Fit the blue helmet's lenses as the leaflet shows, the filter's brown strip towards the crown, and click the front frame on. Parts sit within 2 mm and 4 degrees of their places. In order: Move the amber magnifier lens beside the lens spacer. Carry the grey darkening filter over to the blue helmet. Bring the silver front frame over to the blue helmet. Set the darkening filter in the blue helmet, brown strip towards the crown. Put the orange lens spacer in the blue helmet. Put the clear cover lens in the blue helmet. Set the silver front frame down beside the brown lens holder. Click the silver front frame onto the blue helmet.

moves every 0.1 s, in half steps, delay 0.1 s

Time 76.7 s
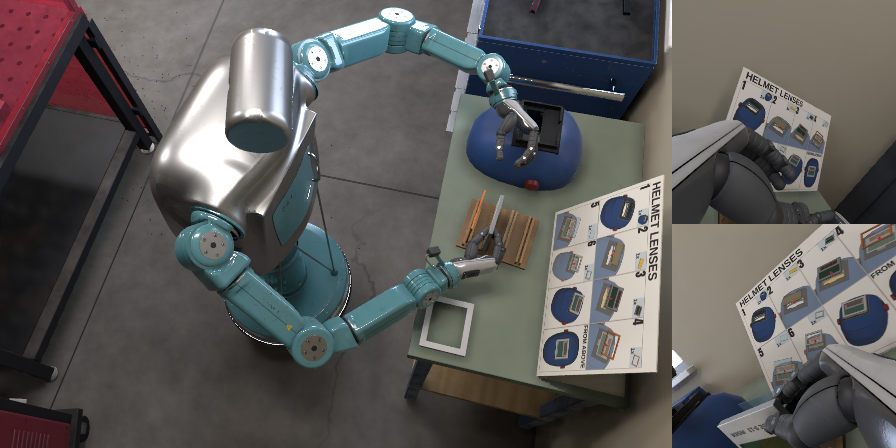C566 R572824387537518591593500462003t515538624i521556625m504556625e468812320 L581795421463526411408500539026t515473625i521433625m504433626e518795515

R498480499 L502498494493500502500
R498472499 L503498492493500502500
R499466494 L503498492492498504500
R495454486 L505496491489498504500
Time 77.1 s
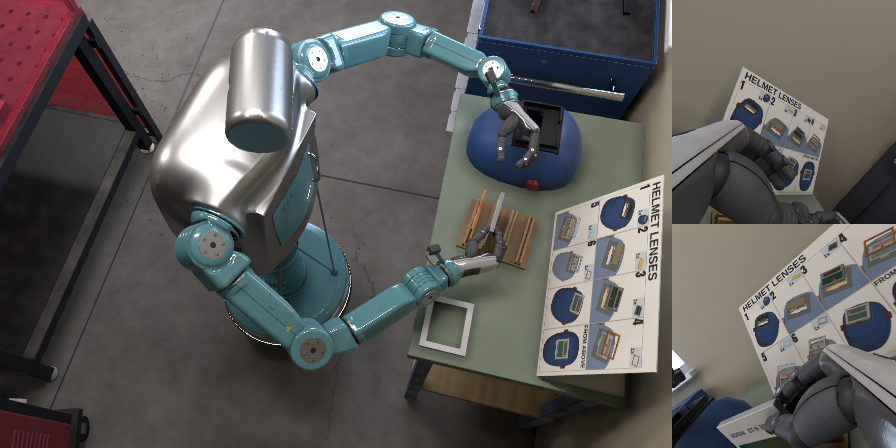C566 R572820387537518591593500462003t515538624i521556625m504556625e468811319 L581795419462521410408500539026t515473625i521433625m504433626e519796514

R492446481e496482476 L505496486488500506500
R490440480e495478474 L507494485488500506500
R492436478e498472470 L508492486486500505500
R492436478t505537480i498474486e498470470 L507494488486500505500
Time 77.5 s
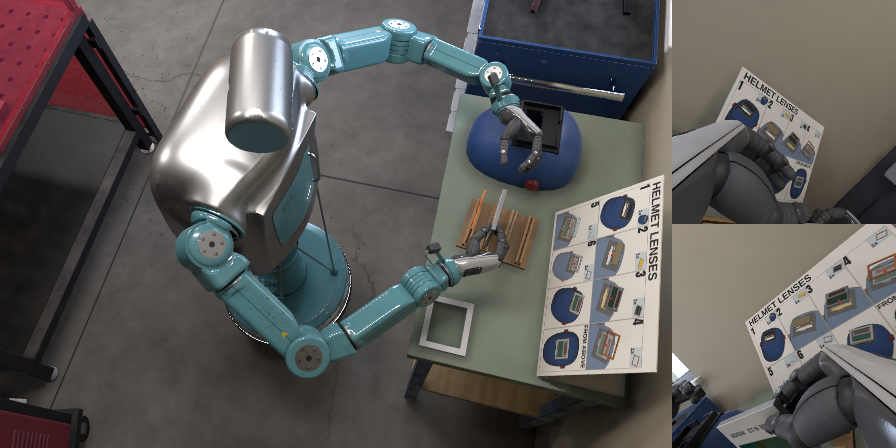C566 R570808383537518591593500462003t515538624i521556625m504556625e467807314 L583793416462511408408500538026t515473625i521433625m504433626e519799511

R490436477503500500500 L505496486485500506500
R490436477504500498500 L505494486487500507500
R493436477507502498500 L505494486488500506500
R493436477507502498500 L504494488489500504500
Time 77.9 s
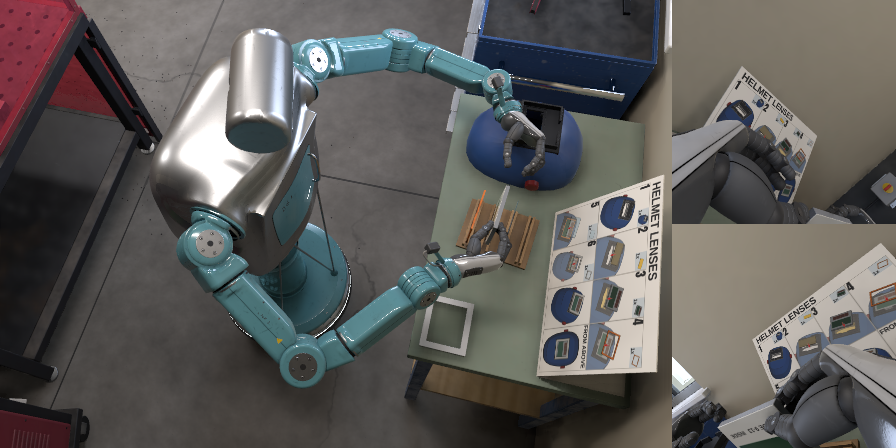C566 R568794378538516591592500462002t515538624i520556625m504556625e466801308 L584791414461500408408500539026t515473625i521433625m504433626e520803506

R493440477508502499500 L503498490490500503500
R496440476507504498500 L502498491493500502500
R498446480507504498500 L503498492493500502500
R498460486507502498500 L504496495
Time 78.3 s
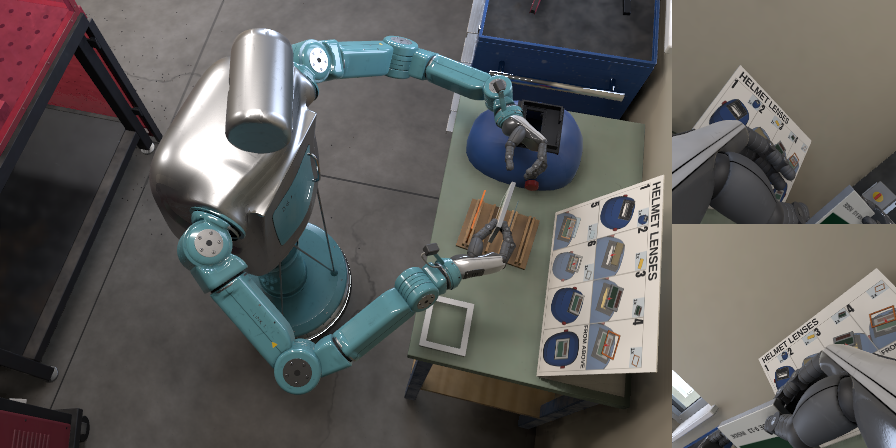C566 R567781373540510591591501459002t515538624i520556625m504556625e465797305 L585790412461493408408500539026t515473625i521433625m504433626e520806503

R499474492 L501498496496500502500
R499488494
L500502500
R500500500
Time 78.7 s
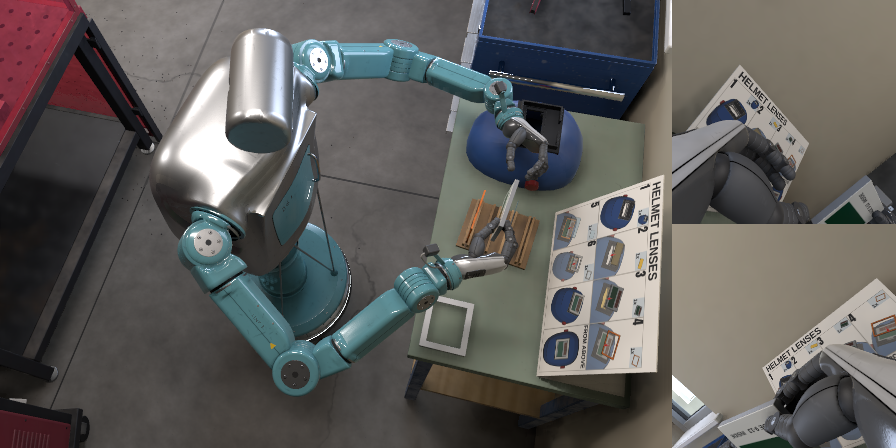C566 R567776371541508591591501459002t515538624i520556625m504556625e465795303 L585790411461491408408500539026t515473625i521433625m504433626e520807502

hold
hold
L498498496
L496498489
L490498480
